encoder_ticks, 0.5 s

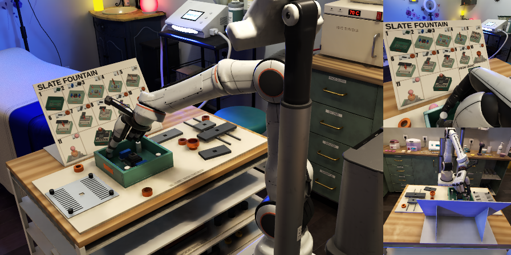R joints -13 -3 120 -54 23 100, 673 117 87, 41 40 -82, 74 -67 5, 3, tips 22 49 176, 23 83 178, 9 64 89, -14 61 79, -31 59 72. Torso joints 350. Base. Camera -448 727 740, 68 -59 -43, -67 -74 -5
1904,2019,3408,1434,2305,3184,3,22,49,176,23,83,178,9,64,89,-14,61,79,-31,59,72,350,0,0,2048

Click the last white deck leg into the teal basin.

1902,2035,3416,1387,2287,3251,0,24,60,173,24,73,175,9,64,89,-14,61,79,-30,59,73,350,0,0,2048
